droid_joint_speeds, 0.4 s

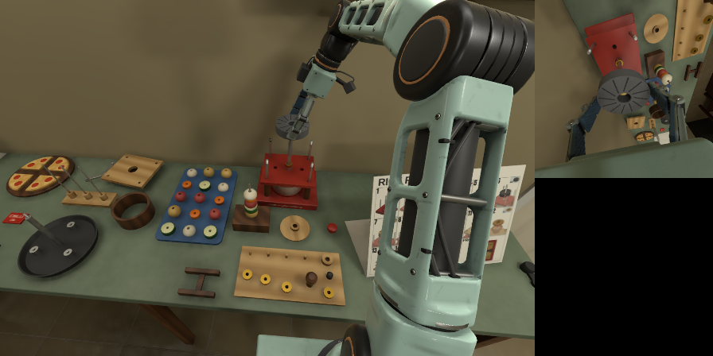R joints 11 37 21 68 8 74 95, 618 108 299, 0 35 -94, -100 3 1, 100. Torso joints 448. Base. Head 4 46. Camera 1 141 706, 69 5 -72, 7 -100 0

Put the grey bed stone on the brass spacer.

[0.03, 0.07, 0.03, 0.16, -0.03, -0.22, -0.04, 0.37, 0.000, 0.000, 0.000, 0.000, 0.00, 0.00]
